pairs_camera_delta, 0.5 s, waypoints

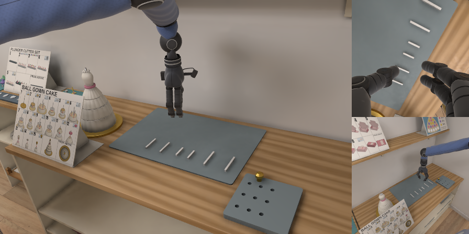R 7 -33 1220, 9 86 49, -17 50 -85, 42, tips 0 -33 177, 15 31 178, -15 31 178. Base. Camera 788, -10 -87 -49

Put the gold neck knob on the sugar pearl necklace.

position x=+156 y=+95 z=-79 rotation rx=-1.1 ry=-7.4 rz=-4.4 grip=+2 thumb thumb_x=+0 thumb_y=+0 thumb_z=+0 index index_x=+0 index_y=+0 index_z=+0 middle middle_x=+0 middle_y=+1 middle_z=+0 | base forward=+0 left=+0 turn_left=+0.0
